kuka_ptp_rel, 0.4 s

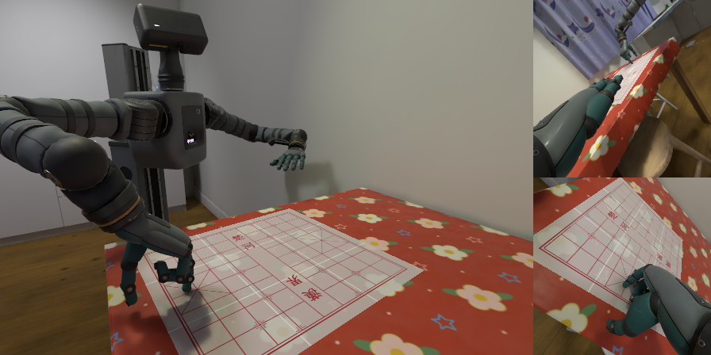R joints 71 104 -82 89 121 -69 -71, 296 -472 701, -10 -12 -99, 65 74 -16, 42, tips 15 9 125, 14 90 125, 6 44 74, -10 40 66, -21 39 59. L joints 43 61 -49 102 128 -61 -71, 383 109 716, 1 -46 -89, -1 89 -46, 29, tips 56 -104 75, 27 -143 97, 5 -153 102, -17 -145 97, -39 -121 88. Torso joints 494. Camera 552 -791 978, -25 93 -26, 97 25 -1

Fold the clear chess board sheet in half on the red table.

R: PTP_REL {A1 3.36, A2 8.69, A3 -5.60, A4 0.73, A5 2.54, A6 -0.74, A7 -5.88}
R: GRIP(39.1)
R: SET_index({index_x 0.8, index_y -3.2, index_z -0.6})
L: PTP_REL {A1 0.06, A2 -0.03, A3 0.00, A4 -0.06, A5 0.00, A6 -0.06, A7 0.05}
